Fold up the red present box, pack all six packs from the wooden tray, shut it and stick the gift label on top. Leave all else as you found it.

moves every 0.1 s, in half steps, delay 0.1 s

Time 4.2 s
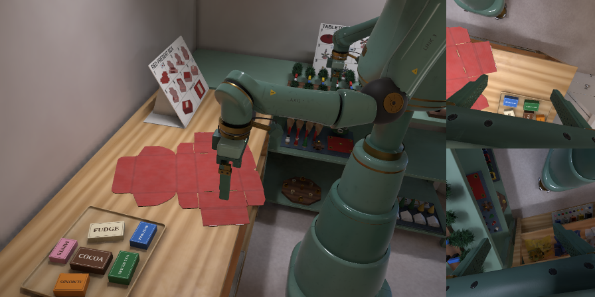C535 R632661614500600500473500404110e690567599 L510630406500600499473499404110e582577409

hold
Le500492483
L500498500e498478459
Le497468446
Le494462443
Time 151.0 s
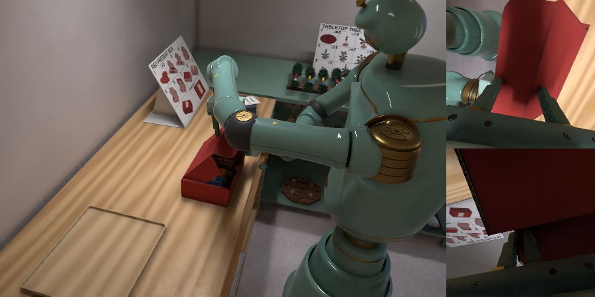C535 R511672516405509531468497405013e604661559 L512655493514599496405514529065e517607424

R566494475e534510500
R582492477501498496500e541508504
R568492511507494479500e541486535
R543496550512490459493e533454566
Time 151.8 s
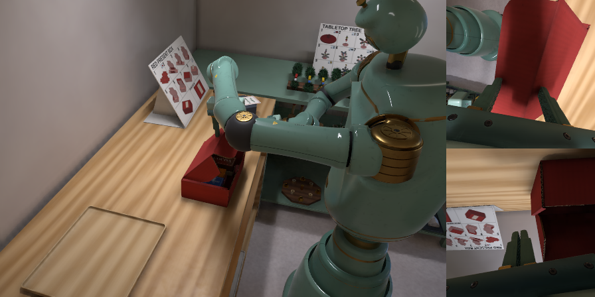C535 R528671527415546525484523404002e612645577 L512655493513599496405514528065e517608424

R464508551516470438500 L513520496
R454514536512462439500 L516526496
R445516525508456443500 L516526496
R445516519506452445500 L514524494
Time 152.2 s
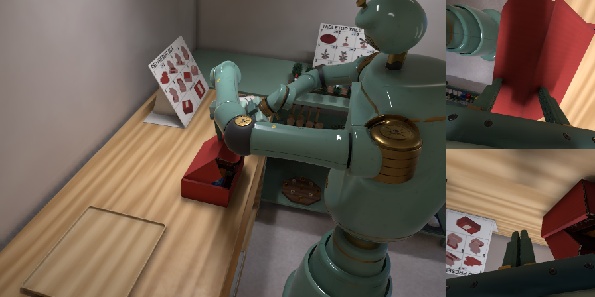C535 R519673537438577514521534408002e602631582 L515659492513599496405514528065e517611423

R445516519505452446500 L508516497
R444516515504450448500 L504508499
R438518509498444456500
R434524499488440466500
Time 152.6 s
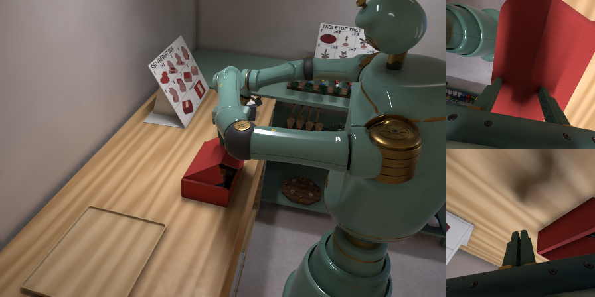C535 R506677541469595500564520426002e584626575 L516662492513599496405514528065e517612422

R431530485476440482500
R429532470466442495500
R440538455465452502500
R453540443468464505500
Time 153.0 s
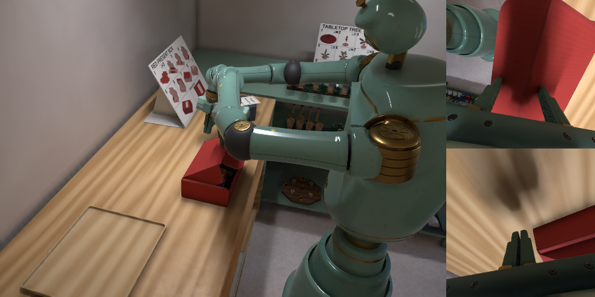C535 R491683536487595471591500458002e568628558 L516662492513599496405514528065e517612422

R468540432472476506500
R485534429479488504500
R501526436489494503500
R511516446496498501500
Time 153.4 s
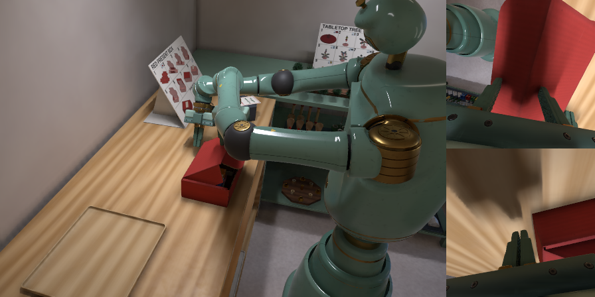C535 R485691521491587451596496474002e562631545 L516662492513599496405514528065e517612422

R511508466
R507502487
hold
hold
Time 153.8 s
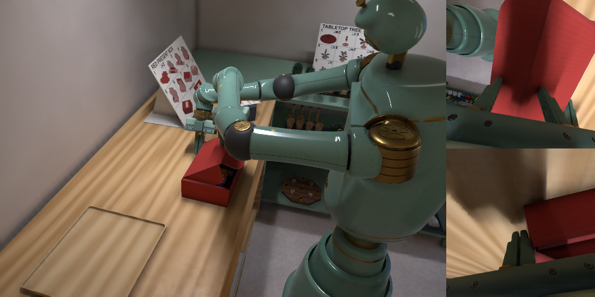C535 R487692516490586451596496474002e564633546 L516662492513599496405514528065e517612422

L496510501501500507511
L490518502504500516504
L490518502507500524500
L492514500510500532488
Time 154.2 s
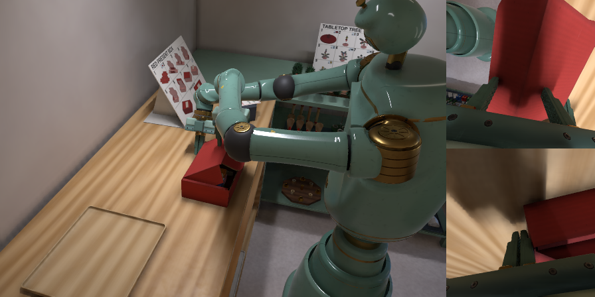C535 R487692516491586451596496474002e564633546 L515664492506600498404506529069e517614421

L490514502510500535500
L490510502510500535491e500518486
L489510503510500535500
L490510502510500535493
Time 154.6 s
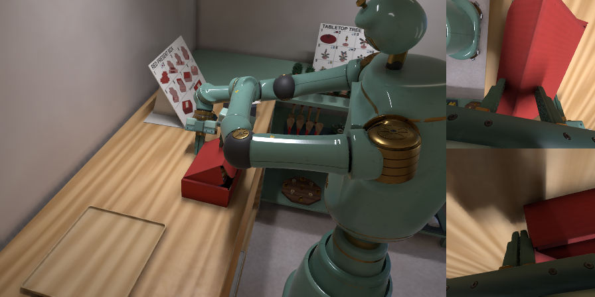C535 R487692516491586451596496474002e564633546 L513666493480598506406480528052e516617417

L490512502510500532500
L493514501509500531500
L497520500509500531500
L503524497509500531503
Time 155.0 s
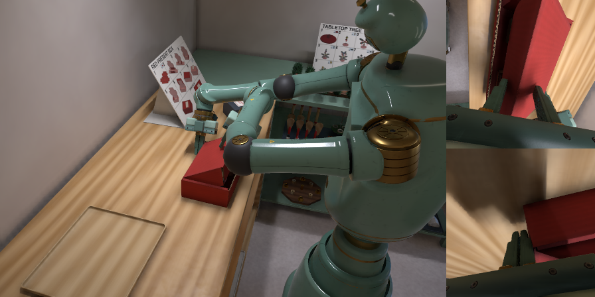C535 R487692516490586451596496474002e564633546 L512670493456589513415454525046e517620416

L507530496507500527500
L510532496504500516500
L513526496497500492500
L514516494488500466519
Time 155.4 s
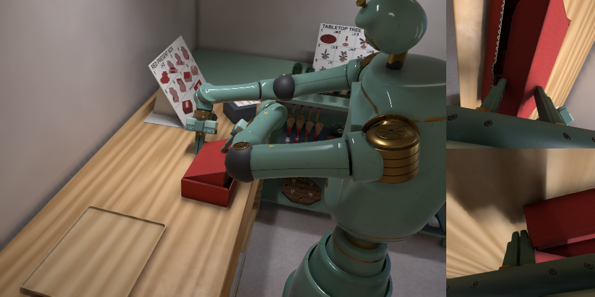C535 R487692516491586451596496474002e564633546 L514675492446583516421444524051e518624416

L525512491484500448500
L535510490482500444500
L531512491485500449500
L516512496488500461500
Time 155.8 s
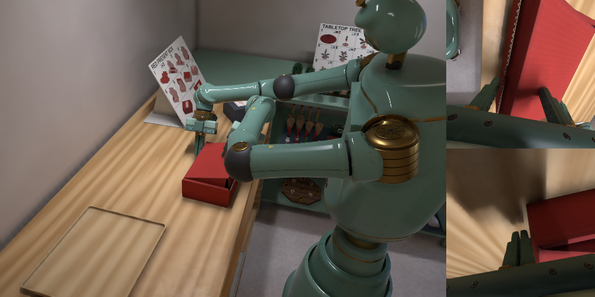C535 R487692516491586451596496474002e564633546 L519677491479598506407478528070e517623416

L507514499490500470500
L504512499494500477500
L503512500497500486500
L501514499
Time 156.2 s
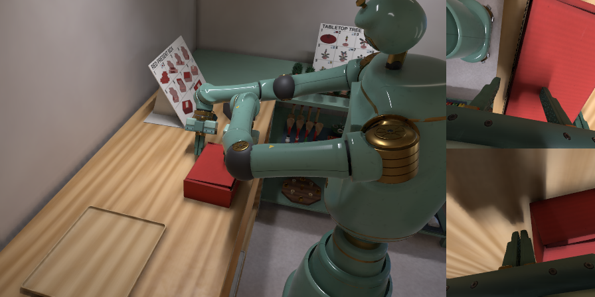C535 R487692516491586451596496474002e564633546 L520680490500600501404500529070e518624418

hold
hold
hold
R490476521 L500466497
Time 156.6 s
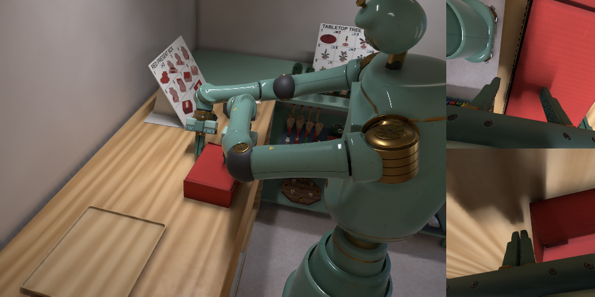C535 R487692516491586451596496474002e564633546 L520681490500600501404500529070e518625418

R482448544 L498430490
R496418547 L493404479
R517404542501500501539 L491400472e483436478
R539410555507498507500 L496432479
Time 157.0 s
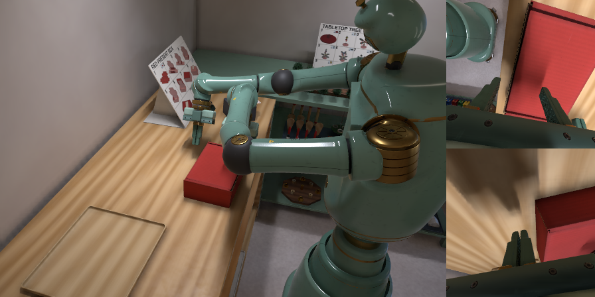C535 R486677525490587451596497474022e564627552 L519664486500600501404500529070e515613414

R559428572513496515500 L500474492
R574460587519494521500e599500608
R584482594523492525500
R589492595524492527500
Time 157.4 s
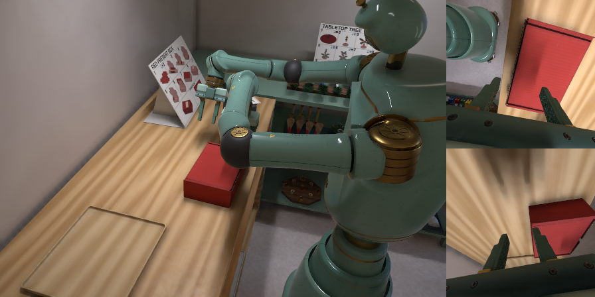C535 R500667543478590462596515478041e583626574 L519661486500600501404500529070e514611413

R587492597523492528500
R586492595523492528500
R587492597526492528500
R586492595526492528500
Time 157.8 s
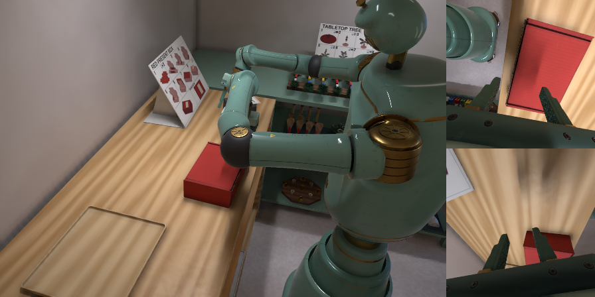C535 R515665561462589475592536486041e611625587 L519661485500600500404500529070e514611413

R586490595526492528500
R586488595524492527500
R584488594524492527500
R583488592523490528500
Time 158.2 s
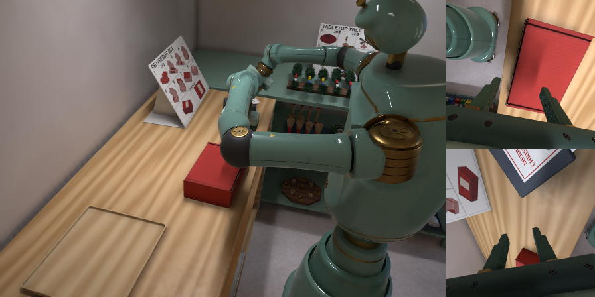C535 R534663583445583488583556500041e640610591 L519661486500600500404500529070e514611413

R577486587523492528500
R547488557516496518500
R516494521
R500500503
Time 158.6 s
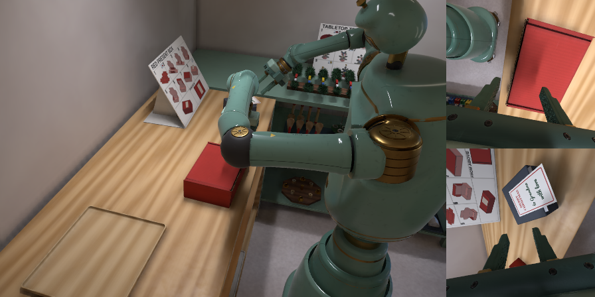C535 R546661597433574496573567512041e650594589 L519660485500600500404500529070e514611413

hold
hold
hold
hold
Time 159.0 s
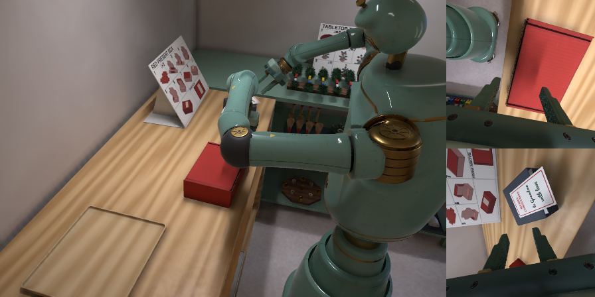C535 R546661598433574496573567511041e650594589 L519661485500600500404500529070e514611413

hold
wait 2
R521516524506498508500
R547532552514496517500e527492490
R550530557516496518500
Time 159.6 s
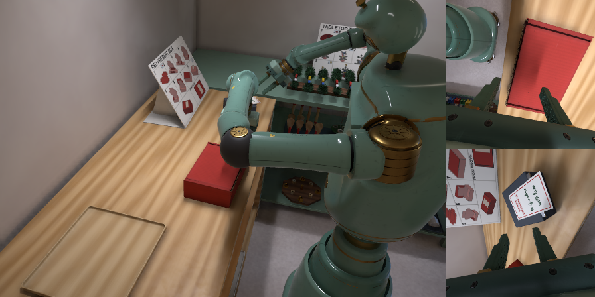C535 R551665603428570498569571516041e653593588 L519661485500600500404500529070e514611413

R536520541510498513500
R523516525507498507500
R520512520507498507500
R520512520507498507500
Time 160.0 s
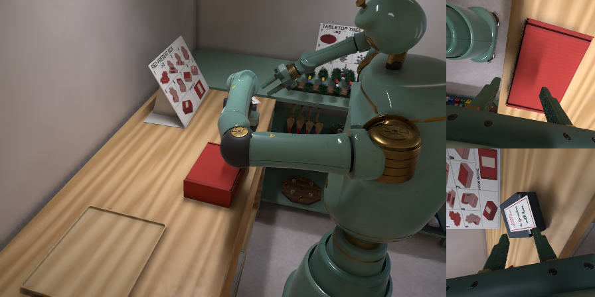C535 R557669610423564501562575522041e657596586 L519661485500600500404500529070e514611413

R523512522506498506500
R523512522506498506500
R516510518506500506500
R507506507
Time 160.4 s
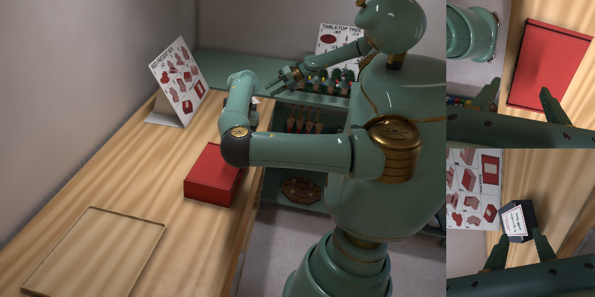C535 R561671615420560503559577525041e660600585 L519661485500600500404500529070e514611413

hold
hold
hold
R476510504491486489500
R451522508484474479500
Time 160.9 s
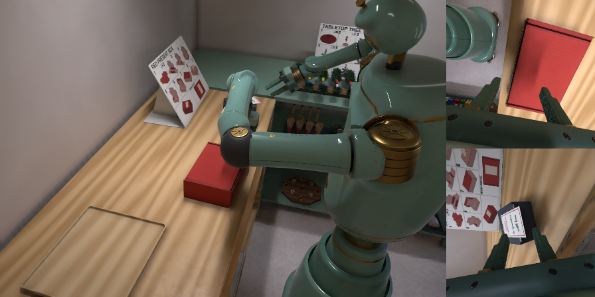C535 R561672615421561502560576525041e658601586 L519661485500600500404500529070e514611413

R442534505486478480500
R452534501493488487500
R463530495497494494500
R470526493499498499484
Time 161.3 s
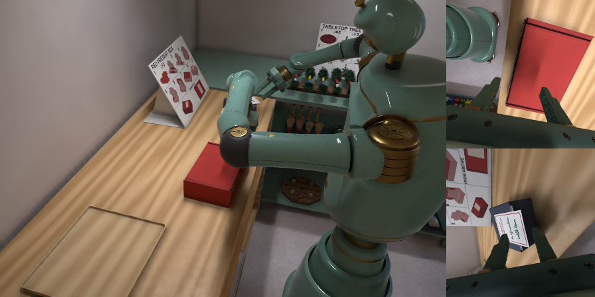C535 R549678615430570486565571528041e642607591 L519661486500600500404500529070e514611413

R482514496
R489498497500500500480
R494488497
R496488496501500499486
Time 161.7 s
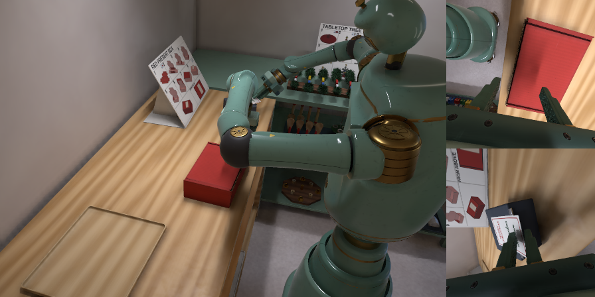C535 R545681614430570485565571528014e640608591 L519661486500600500404500529070e514611413

R499492499
R504504501
hold
R507506501500500497500
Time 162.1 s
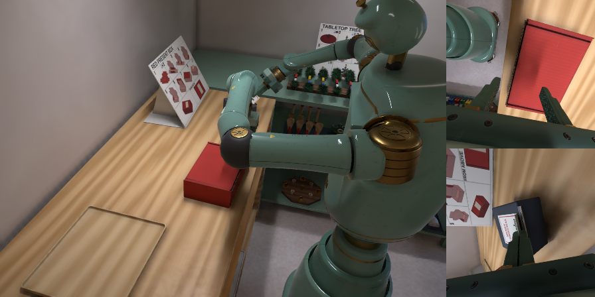C535 R544678614429569485564572528000e640607591 L519661485500600500404500529070e514611413

R504494501
R504476501501500499500
R504452501499500504500
R506434500496500507500
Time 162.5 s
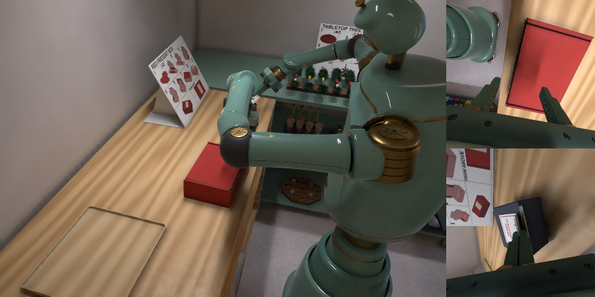C535 R544675614429569485564572528000e642606591 L519661486500600500404500529070e514611414

R503424497496500507500
R501414499497500509500
R501412499496500510500
R503416500496500510500
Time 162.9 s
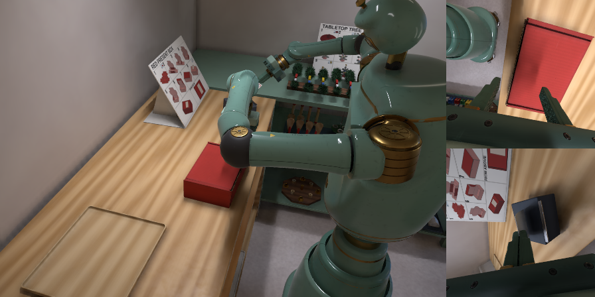C535 R545658614425564484559576525000e648603590 L519661486500600500404500529070e514611413

R503448500
R500480500
R499498499499498501500
hold
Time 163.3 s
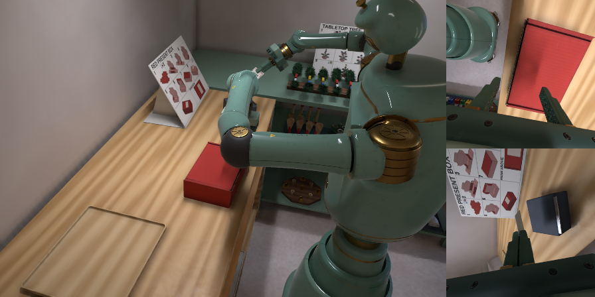C535 R545649614423561482557579524000e650602589 L519661485500600500404500529070e514611413

hold
R487500451499508496500 L473496490500528506462
R472502403497518492500 L445494479502558510500
R463502380497522489500 L433494474502570513500
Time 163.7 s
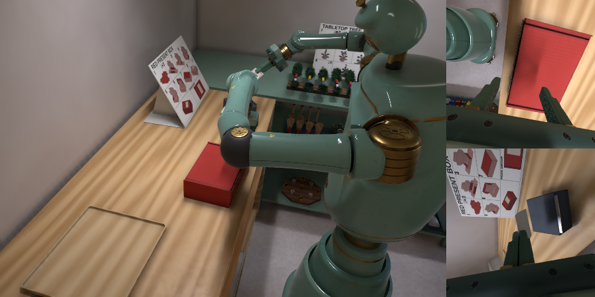C535 R543650608423562484559578521000e652601589 L515660485498600500409498542044e514613411

R465502379496520490500 L435494475503570514500
R466504383496520490500 L435494478503570514500
R468506384496520490500 L435494478502570513500e505536474
R465506384497522494500 L435494478502570513500
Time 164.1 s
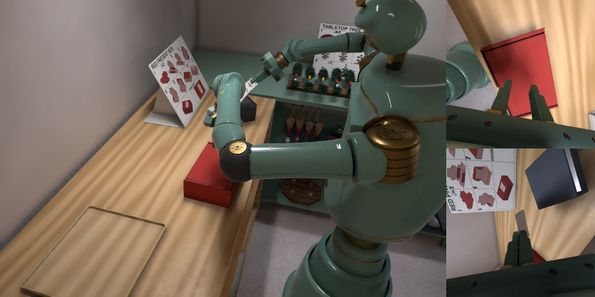C535 R536650582427568494567573510000e646602590 L501659479490599505443490582032e515619405

R465506387499522499500 L436494479503570514500
R463508389499522504500 L436494479503570514500
R465508390500520508500e397540502 L438492478503570514500
R465510390502520513500e384548493 L438492478503570514500
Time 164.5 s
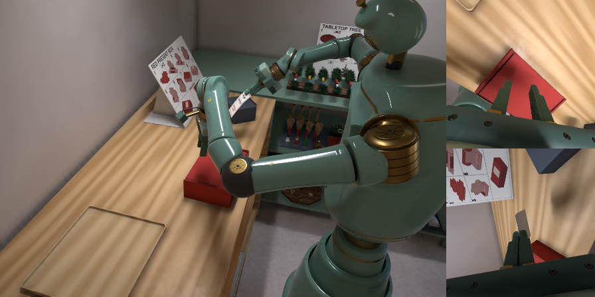C535 R528652557427568505568573499000e628610592 L487658474486598513492486599032e516625401

R464510391503520517500e372560479 L442494479503566514500
R464514391504520521500e367576459 L463496489502542510500
R464516394507520524500e368586438 L487498496
R466516397509520528500
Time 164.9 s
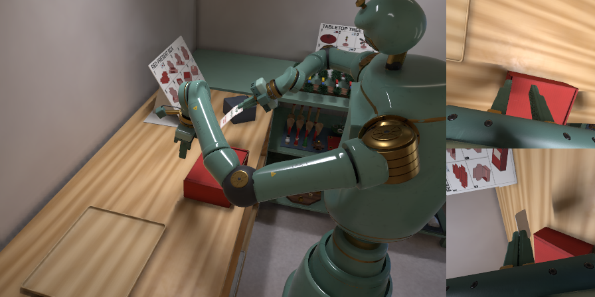C535 R521655534420557517557582492000e600625583 L477657471485597519531486594032e517628400

R466516397510520530500
R466516394510520532500
R466516394510520532500 L500500500500502500500
R471516396512520531500e445574368
